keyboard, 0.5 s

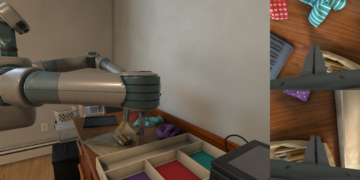R 39 356 742, 0 100 0, 16 0 -99, 3. L -46 356 928, -1 100 0, 81 1 -58, 1. Base. Camera 423, 0 18 98, 100 -2 0

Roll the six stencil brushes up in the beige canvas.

R> d11 f20 w7 q2 z3 L> d35 f13 w20 e2 x1
